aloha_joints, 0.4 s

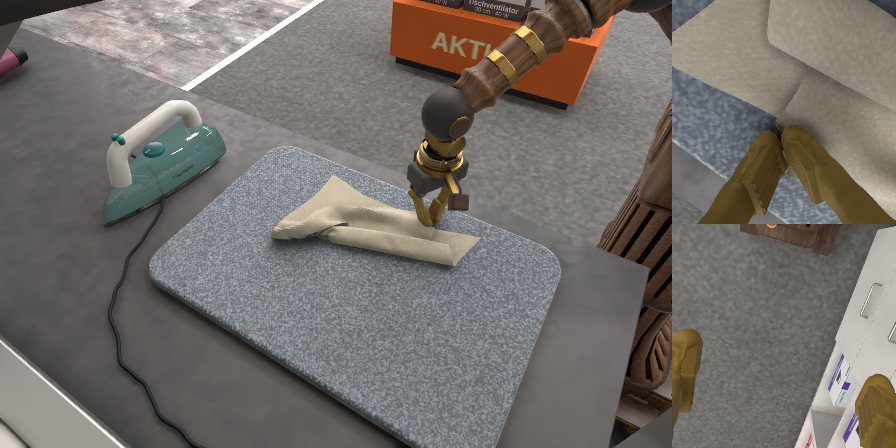R joints 154 1 57 87 -23 -80 59, 364 24 1151, 0 0 -100, 0 100 0, 100. L joints 134 9 -42 86 30 -56 -85, 448 513 949, 0 -1 -100, 50 87 0, 1. Torso joints 338. Camera 281 1039 1532, 38 -55 -75, -84 -54 -3
[2.340, 0.164, -0.734, 1.494, 0.519, -0.975, -1.476, 0.01, 2.695, 0.026, 0.999, 1.525, -0.410, -1.392, 1.022, 1.00, 0.338]

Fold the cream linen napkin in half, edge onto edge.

[2.418, 0.218, -0.852, 1.364, 0.461, -1.158, -1.515, 0.00, 2.695, 0.025, 0.999, 1.524, -0.410, -1.392, 1.022, 1.00, 0.338]
